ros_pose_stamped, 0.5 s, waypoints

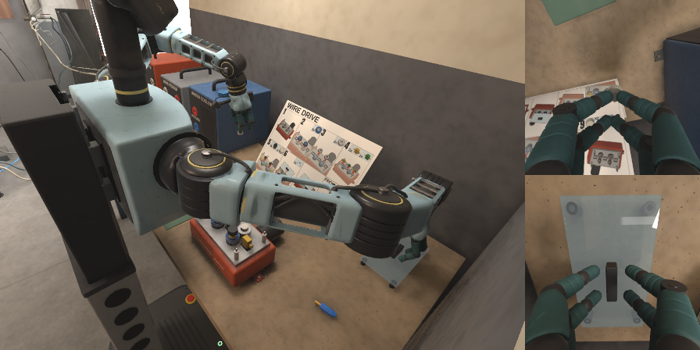R 537 -455 862, 0 0 -100, 1 100 0, 30, tips 19 -23 131, 19 23 131, -19 22 131, -19 -23 131. L 446 142 1019, 18 -6 -98, 31 95 0, 3, tips 18 12 129, 19 -7 129, -19 -7 131, -19 4 130. Base. Camera -104 -562 1456, 55 59 -58, 76 -65 6
right_pose: {position: {x: 0.5374, y: -0.4549, z: 0.8618}, orientation: {x: 0.007, y: 1.000, z: 0.002, w: 0.001}}
right_gripper: {position: 0.0303}
right_thumb: {thumb_x: 0.0187, thumb_y: -0.0230, thumb_z: 0.1310}
right_index: {index_x: 0.0186, index_y: 0.0235, index_z: 0.1312}
right_middle: {middle_x: -0.0186, middle_y: 0.0224, middle_z: 0.1308}
right_ring: {ring_x: -0.0186, ring_y: -0.0225, ring_z: 0.1308}
left_pose: {position: {x: 0.4461, y: 0.1423, z: 1.0192}, orientation: {x: 0.157, y: 0.983, z: -0.014, w: 0.096}}
left_gripper: {position: 0.0029}
left_thumb: {thumb_x: 0.0183, thumb_y: 0.0121, thumb_z: 0.1294}
left_index: {index_x: 0.0186, index_y: -0.0070, index_z: 0.1293}
left_middle: {middle_x: -0.0186, middle_y: -0.0069, middle_z: 0.1305}
left_ring: {ring_x: -0.0186, ring_y: 0.0042, ring_z: 0.1304}
base: {forward: 0.0000, left: 0.0000, turn_left: 0.000}

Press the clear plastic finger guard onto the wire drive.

right_pose: {position: {x: 0.5363, y: -0.4564, z: 0.8584}, orientation: {x: 0.006, y: 1.000, z: 0.001, w: 0.002}}
right_gripper: {position: 0.0301}
right_thumb: {thumb_x: 0.0187, thumb_y: -0.0228, thumb_z: 0.1312}
right_index: {index_x: 0.0186, index_y: 0.0232, index_z: 0.1307}
right_middle: {middle_x: -0.0186, middle_y: 0.0228, middle_z: 0.1309}
right_ring: {ring_x: -0.0186, ring_y: -0.0229, ring_z: 0.1309}
left_pose: {position: {x: 0.4460, y: 0.1422, z: 1.0192}, orientation: {x: 0.157, y: 0.983, z: -0.014, w: 0.096}}
left_gripper: {position: 0.0002}
left_thumb: {thumb_x: 0.0183, thumb_y: 0.0068, thumb_z: 0.1274}
left_index: {index_x: 0.0186, index_y: 0.0017, index_z: 0.1252}
left_middle: {middle_x: -0.0186, middle_y: 0.0059, middle_z: 0.1245}
left_ring: {ring_x: -0.0186, ring_y: -0.0088, ring_z: 0.1235}
base: {forward: -0.0001, left: 0.0000, turn_left: 0.000}
